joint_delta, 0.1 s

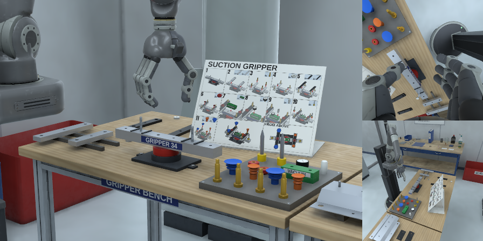R joints -23 14 -54 129 2 51 147, 405 -179 240, -1 -1 -100, -93 37 1, 77, tips 0 -58 176, 30 42 178, 0 42 178, -30 42 178. Torso joints 900. Base. Camera -641 -1367 555, 66 71 -24, 73 -68 -1

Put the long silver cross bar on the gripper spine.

R447495537514508474509487t500511500i500495500m500495500r500495500
